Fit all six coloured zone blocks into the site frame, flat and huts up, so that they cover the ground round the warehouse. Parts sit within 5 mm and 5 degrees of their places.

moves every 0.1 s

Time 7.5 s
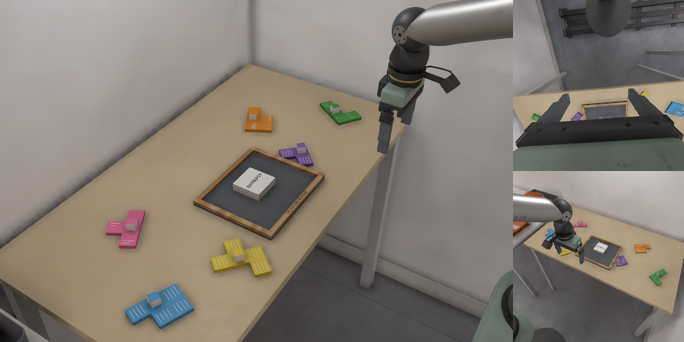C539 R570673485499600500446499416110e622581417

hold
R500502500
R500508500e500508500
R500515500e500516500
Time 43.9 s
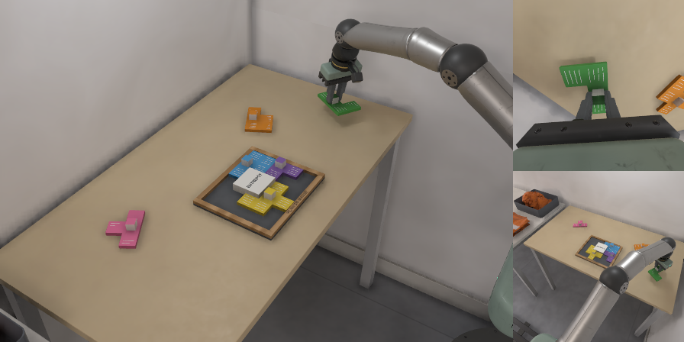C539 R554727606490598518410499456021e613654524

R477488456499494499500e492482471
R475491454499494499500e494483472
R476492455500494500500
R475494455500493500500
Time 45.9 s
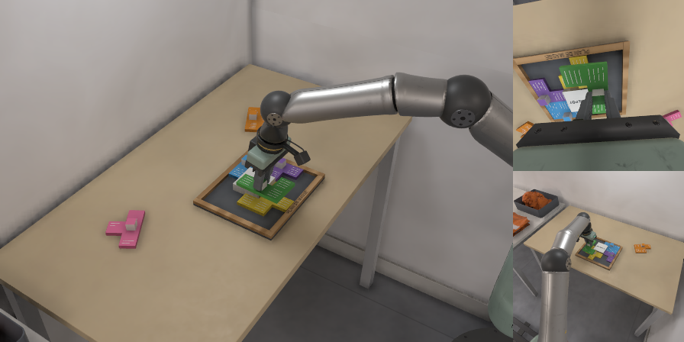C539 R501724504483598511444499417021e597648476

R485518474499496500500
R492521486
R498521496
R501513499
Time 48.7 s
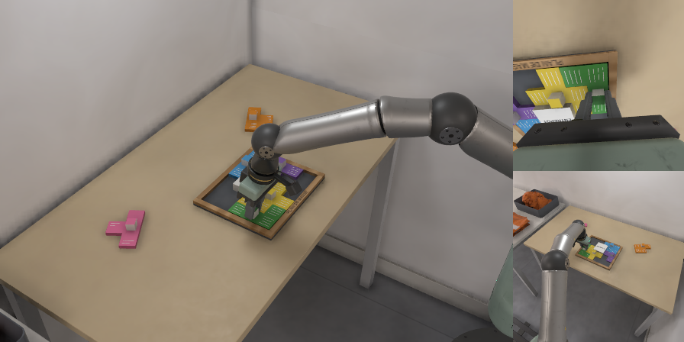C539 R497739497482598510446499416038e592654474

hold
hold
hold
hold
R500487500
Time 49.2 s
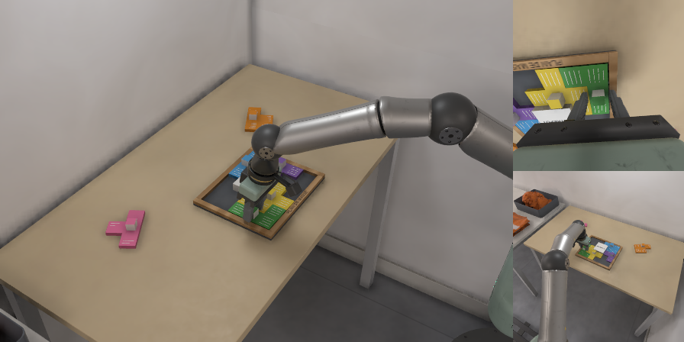C539 R497739497482598510446499416040e592655474

R501476502500501500500
R503477510498510498500
R505485520496519495500
R507491528495523494500
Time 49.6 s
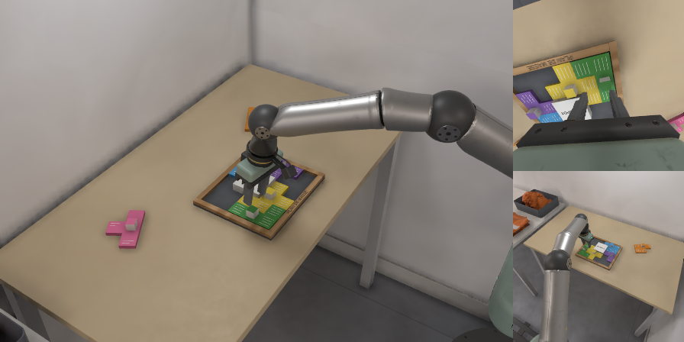C539 R499730503489599510431499427040e592655476

R509492531494525495500
R511495532493526495500
R513495533493527496500
R514496533492528497500
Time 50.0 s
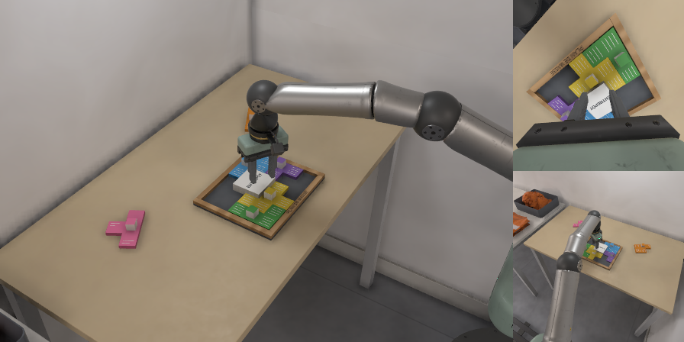C539 R504727518498600502408499461040e590661486

R514497533492528497500
R514498533491528498500
R513499533491529499500
R511499534491530500500
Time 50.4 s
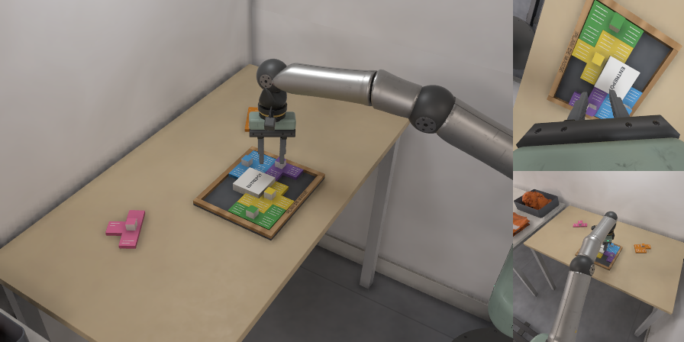C539 R510726532498599489400499505040e591665498

R508499535491530501500
R506499536491530502500
R502500537491531504500
R498500537492531505500
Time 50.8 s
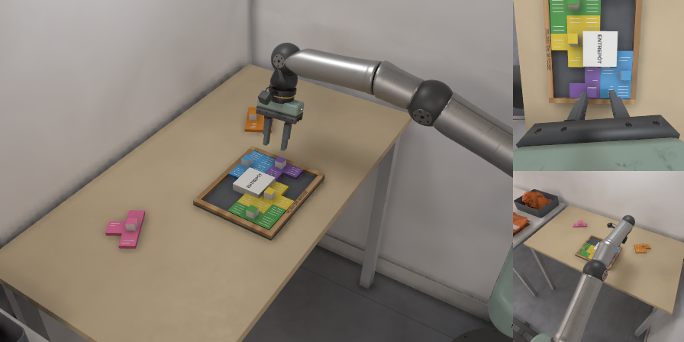C539 R512726548486597478414499550040e594669510

R496501537492531506500
R494501537493530507500
R492500537494530507500
R490501537495530507500
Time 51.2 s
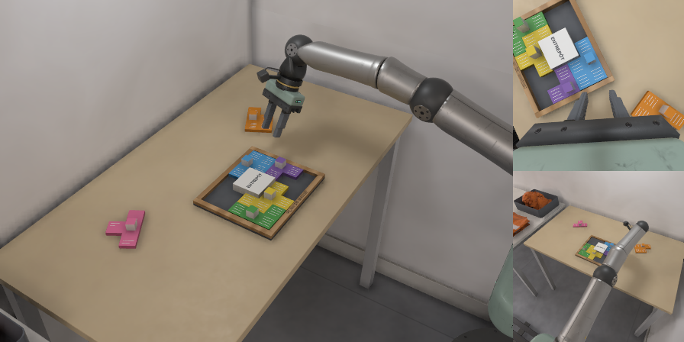C539 R508726564467592479446500584040e598673520

R490501537496530508500
R491501537497530509500
R491502536498529509500
R491503536499528509500
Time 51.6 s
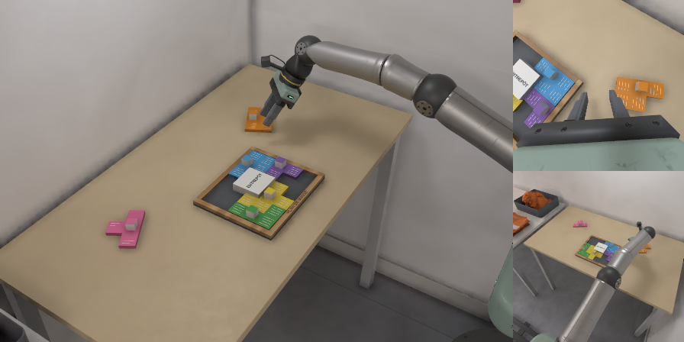C539 R504727580449586494488500599040e601673524

R491503535501527509500
R492503535502527508500
R492504533502526508500
R493505530503525507500
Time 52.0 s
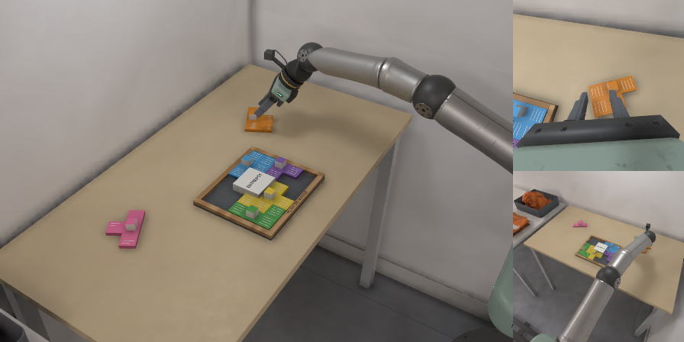C539 R500729595441579517528500596040e600673523

R494505524503523506500
R495506516502516504500
R497506510502508502500
R498503505502503501500
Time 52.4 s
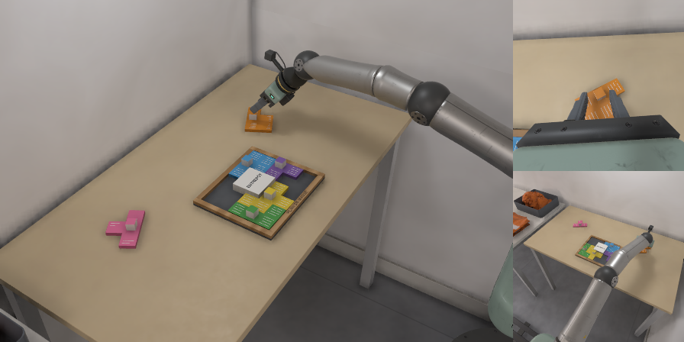C539 R498731602442575531547500588040e598676521

hold
hold
hold
R496509501
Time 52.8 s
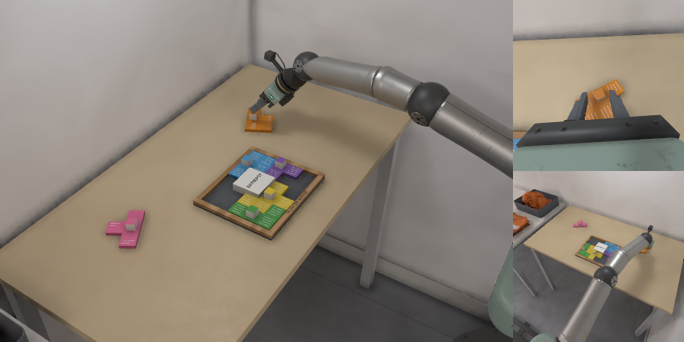C539 R498731602442575532547499588040e597676521

R493518503
R493519503
R495512502
R497507502
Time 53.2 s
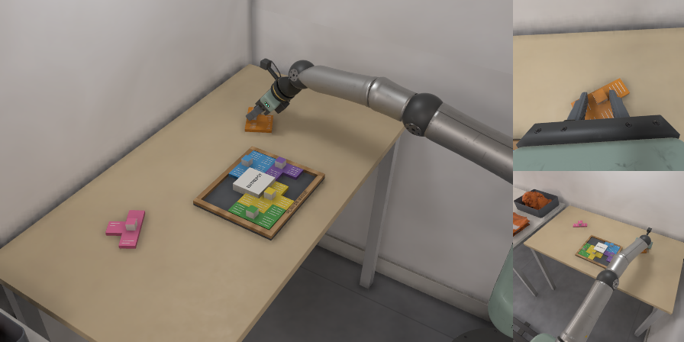C539 R495739603442575532547499588040e596685523

R498504502
R499501501
hold
hold
R500500500500500500460
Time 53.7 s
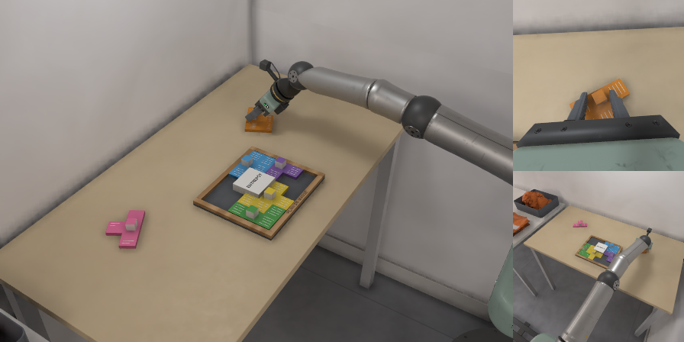C539 R495739604442575532547499588040e596687524

hold
hold
hold
R500497500
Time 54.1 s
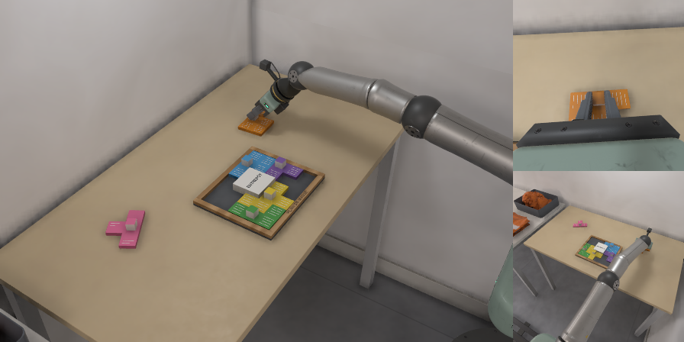C539 R495739604442575532547499588021e596687524

R500479500
R501462500
R501470500
R500491500
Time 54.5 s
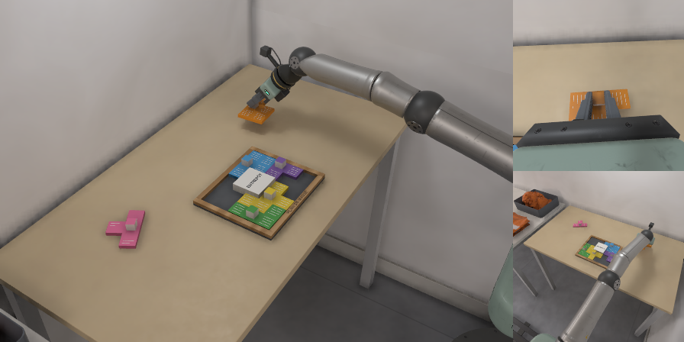C539 R495728604442575532547499588021e597684525

hold
hold
hold
R500500500
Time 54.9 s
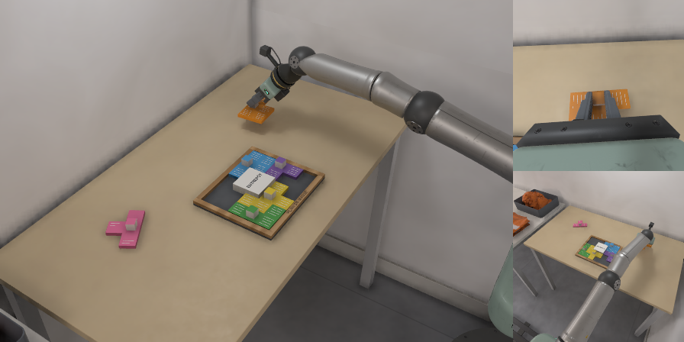C539 R495728604442575532547499588021e597685525

B500503500
B500509500
B500518500
B500528500
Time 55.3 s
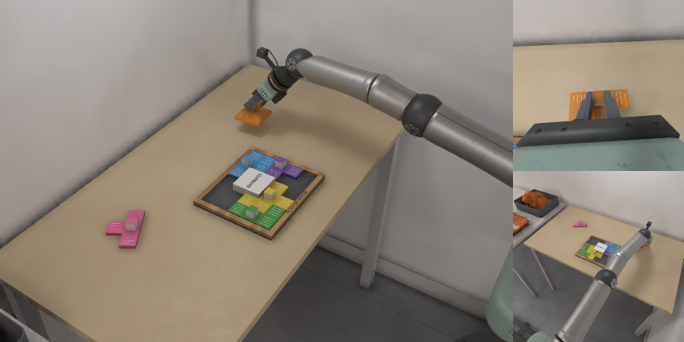C539 R492728599442575532547499588021e595684522

B499537500
B499544500
B500551500
B500557500
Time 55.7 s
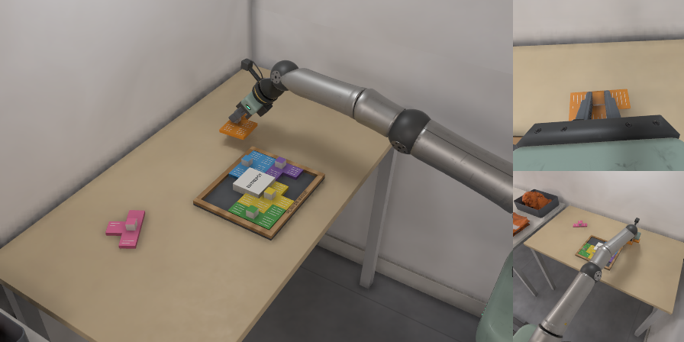C539 R481728582442575532547499588021e585684506

B499561500
B499564500
B500567500
B500568500
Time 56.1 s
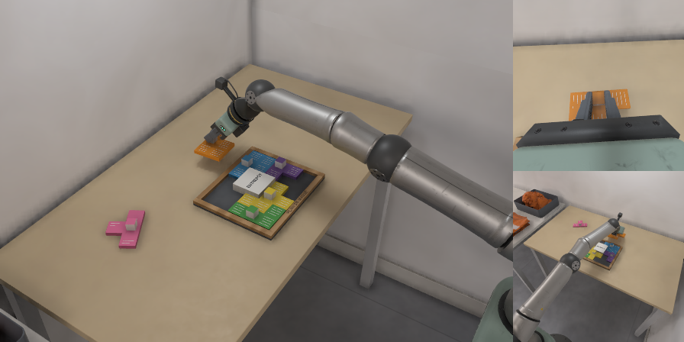C539 R466728557442575532547499588021e570684482

B499568500
B499566500
B500562500
B499557500
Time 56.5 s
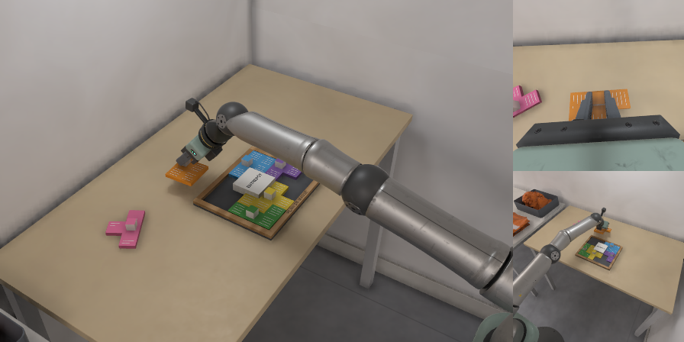C539 R450728533442575532547499588021e554684457

B499552500
B500545500
B500538500
B500529500
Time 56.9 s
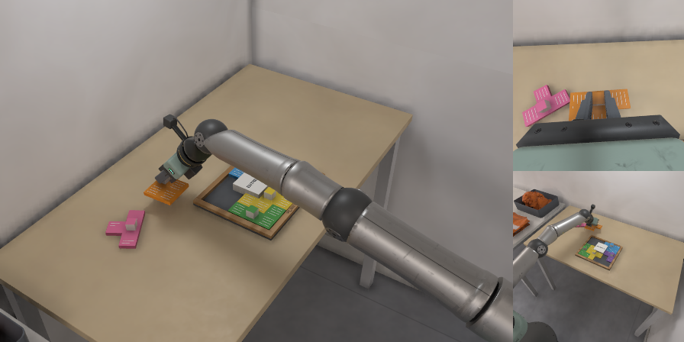C539 R440728517442575532547499588021e543685439

B500520500
B500511500
hold
hold
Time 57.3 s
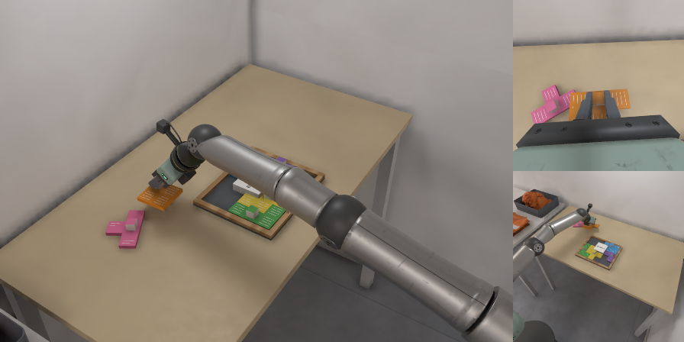C539 R438728513442575532547499588021e540684434

hold
hold
hold
R515493503500501500500
R530487506
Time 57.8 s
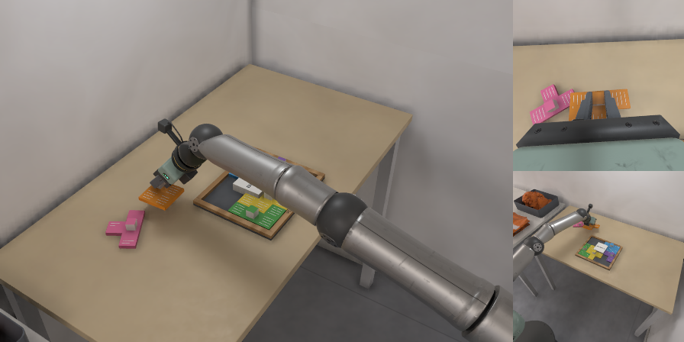C539 R440728514442575532548499588021e541679433

R541486507500502500500
R547494510500503499500
R551498509500503500500
R551502509499502500500
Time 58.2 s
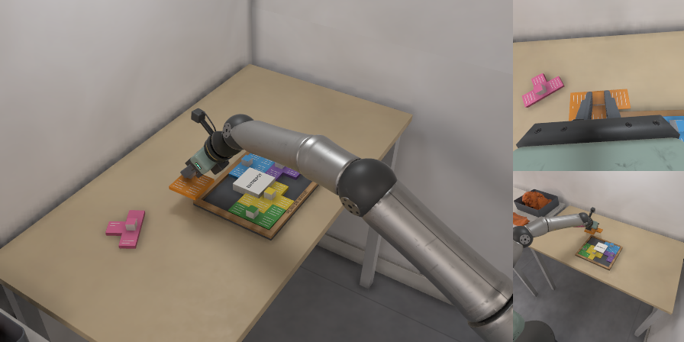C539 R460723518443574535551499586021e549657429

R542510508499502499500
R532516506
R518521503
R507520502
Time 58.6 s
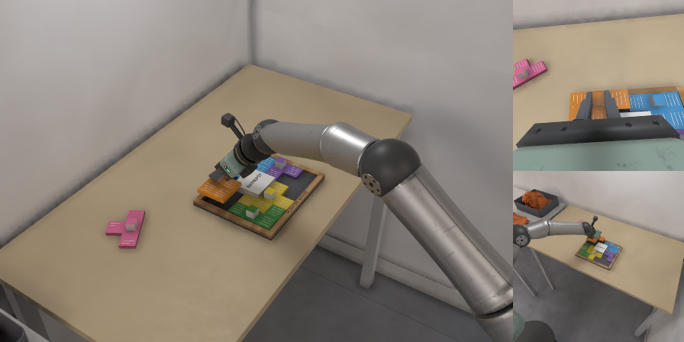C539 R474730521444575535552499585021e557651432

R500514500500501500500
hold
hold
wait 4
R501500501
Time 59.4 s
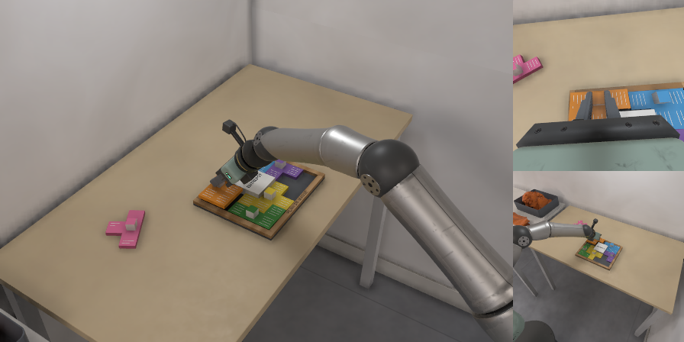C539 R474733521444575535553499585021e556652433

hold
hold
hold
R501500501
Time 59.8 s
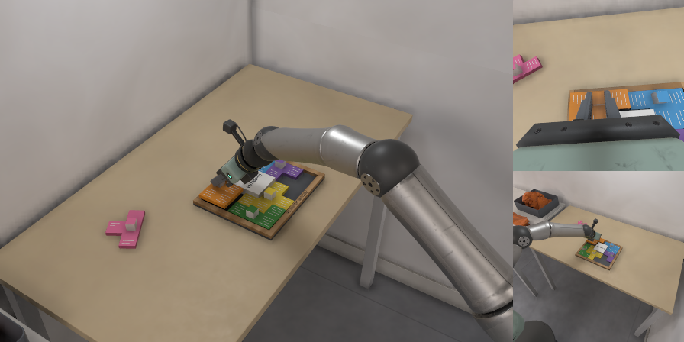C539 R475733521444575535553499585021e556652433

R502502502
R503503502
R503502501
R502501501
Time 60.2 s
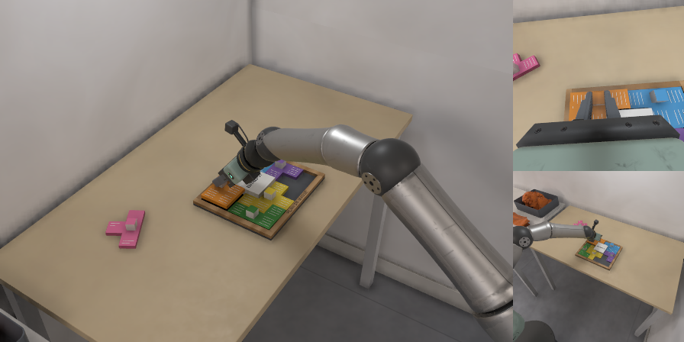C539 R476734522444575535553499585021e557652434

R501502501
R501503500
R501504500
R500504501
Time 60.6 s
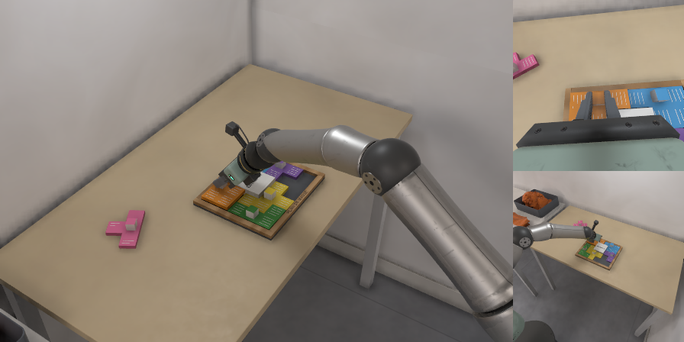C539 R476735522444575536553499585021e557653434

R501505501
hold
R502504501
hold
R501501501
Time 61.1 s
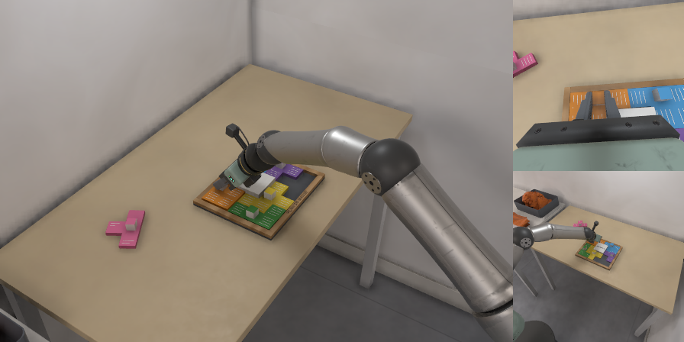C539 R476737522444575535553500585021e557653435

R501502501
hold
hold
hold
R501501501
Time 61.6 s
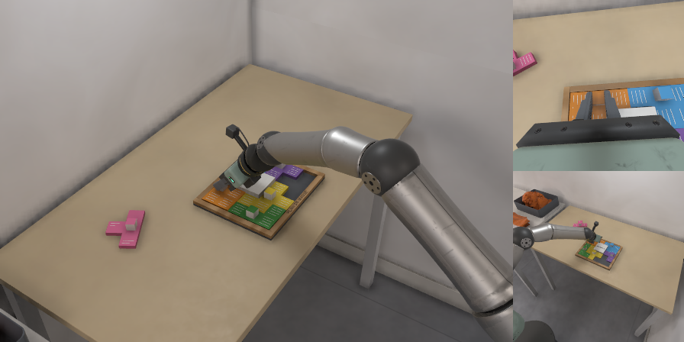C539 R476737522444575535553500585021e557653435

R501502501
R501503501
R501503501
hold
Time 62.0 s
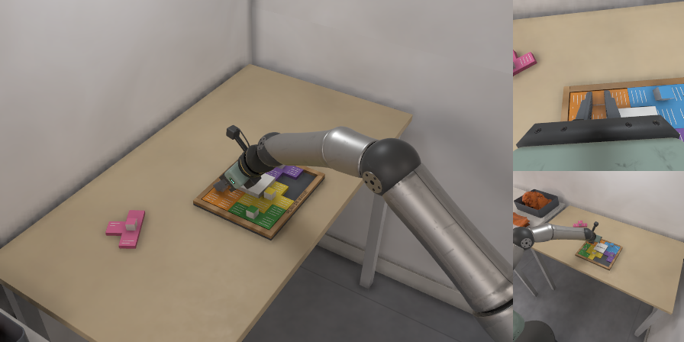C539 R476738522444575536553500585021e558653435

hold
R501502501500499499519
R501501501
R500500501
hold
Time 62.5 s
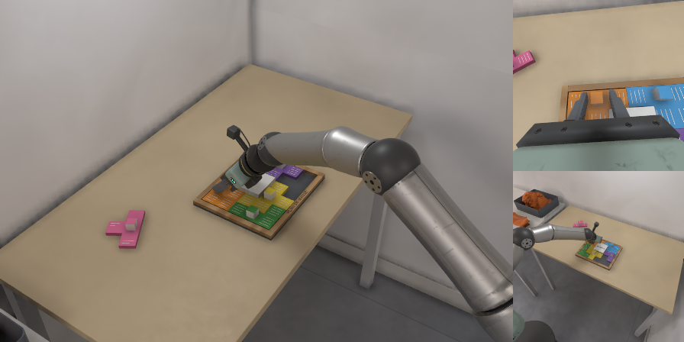C539 R477738522444575535552499585040e558654436

hold
hold
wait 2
R500488500
R497478498
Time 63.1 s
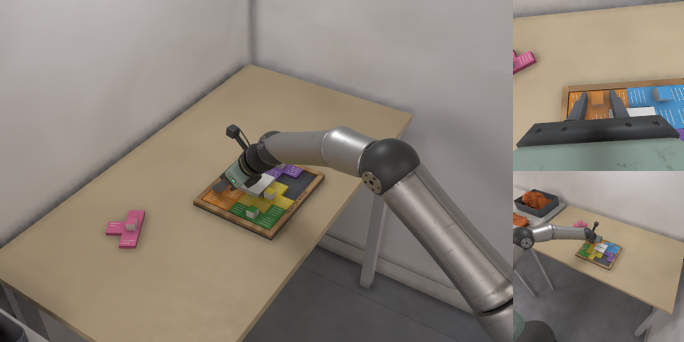C539 R476736522444575535552499585040e558653435

R484477488500495501500
R470485478501490502500
R461490471501488502500
R457493468501487502500
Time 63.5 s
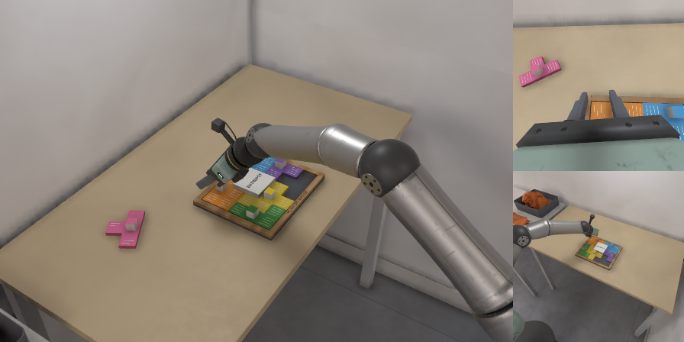C539 R465728513439573529542499591040e556652432

R455497468501486503500
R456499468501485503500
R456500468501485503500
R457502469500486503500
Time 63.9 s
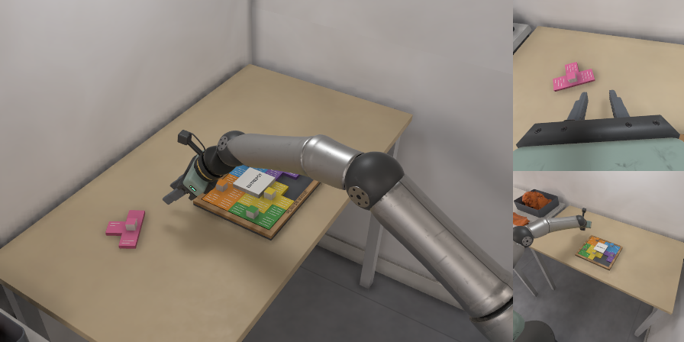C539 R446727499431571515520499598040e550659431

R459505471500487503500
R463508474500488503500
R475508483500492502500
R486506492500496501500
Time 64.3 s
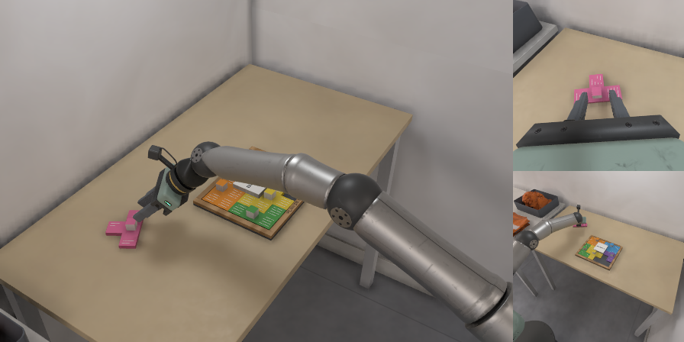C539 R430731488427568503504499600040e543671432

R494502497
hold
R500500500
hold
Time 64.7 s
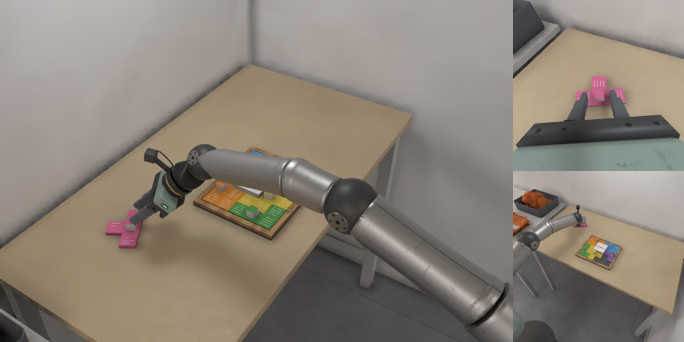C539 R429731487427568502502499600040e543673432

R499502500
R496509501
R492517501
R491518501
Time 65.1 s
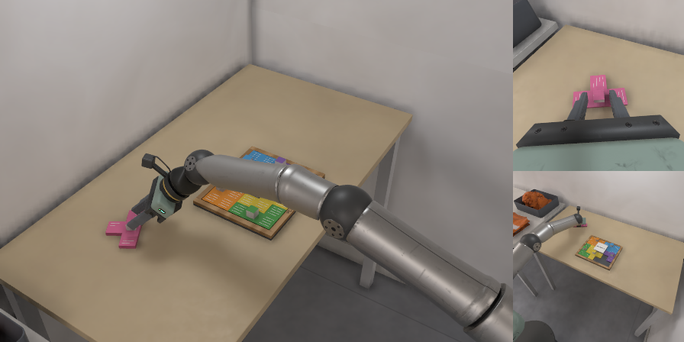C539 R427736487427568502502500600040e541677433

R493513500
R496508500
R498505500
hold
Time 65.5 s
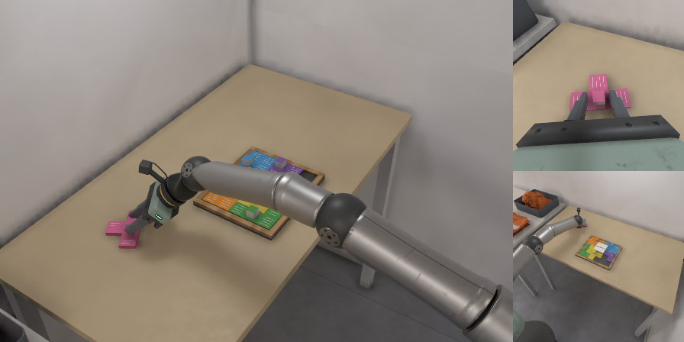C539 R425739487427568502502500600040e540682433

hold
R500500501
hold
hold
R500500500500500500460
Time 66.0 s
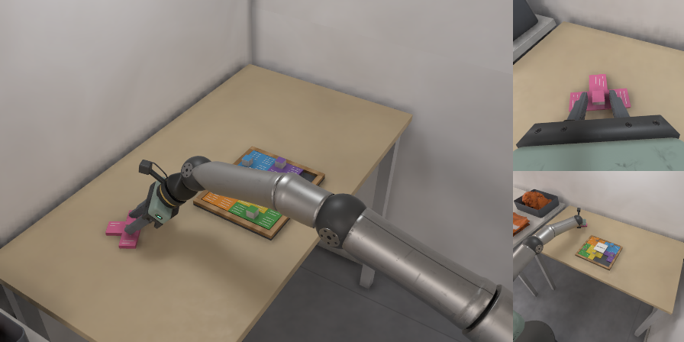C539 R425739487427568502503500600040e540683433

hold
hold
hold
R500497500
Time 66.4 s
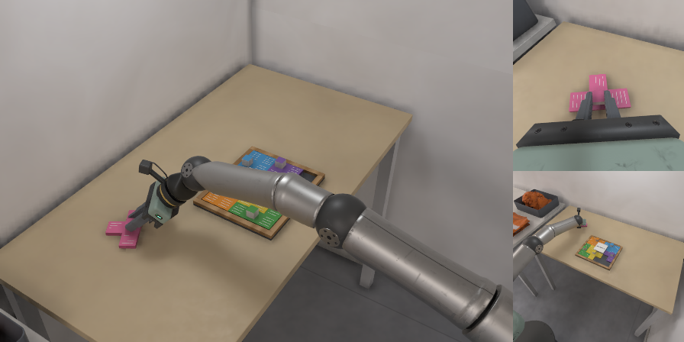C539 R425739487427568502503500600021e540683433

R500481500
R501467500
R501475500
R500492500
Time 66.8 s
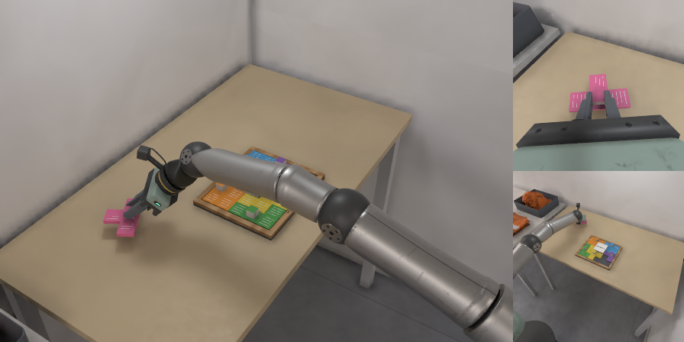C539 R425730487427568502503499600021e540679432

hold
R500499500500500501500
hold
hold
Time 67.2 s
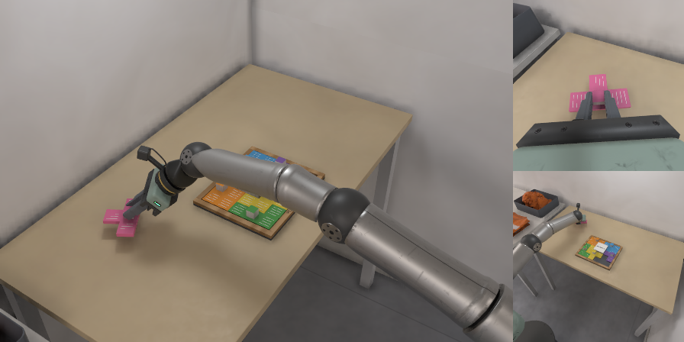C539 R425730488426568502503500600021e541679432

R516492506500503500500
R534486513500506500500
R545483516500506500500
R547490516500506499500
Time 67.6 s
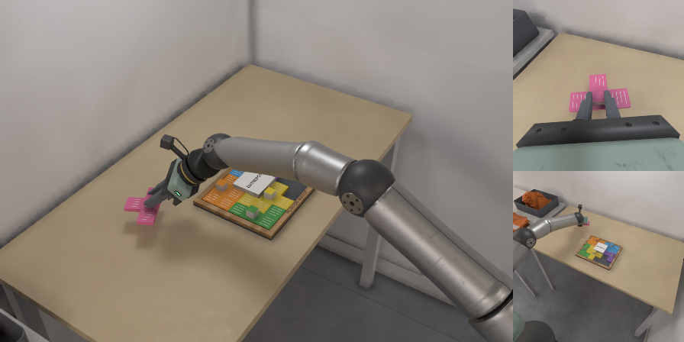C539 R440725493427567508510499599021e548662432

R550492517500507499500
R550493517500507499500
R549495518500508499500
R549496518500508500500
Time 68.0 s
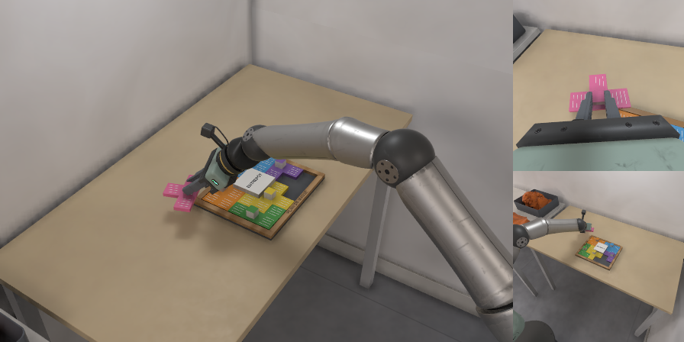C539 R462722501428568517522499597021e562647433

R550498519500508500500
R550499519499508500500
R549499518499508500500
R549500518500508499500
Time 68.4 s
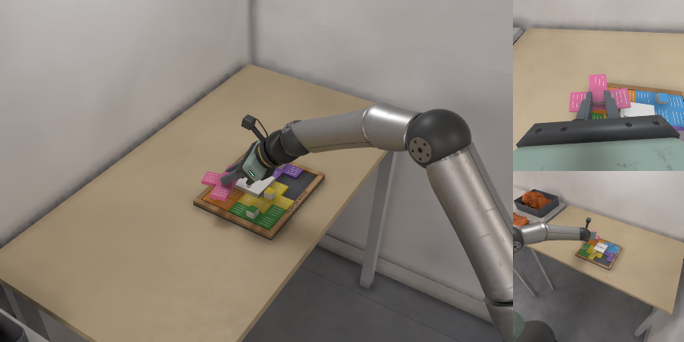C539 R484721510431568525534500594021e574638434

R550501518500507499500
R550501519500507500500
R550502519500508500500
R549504518500507500500
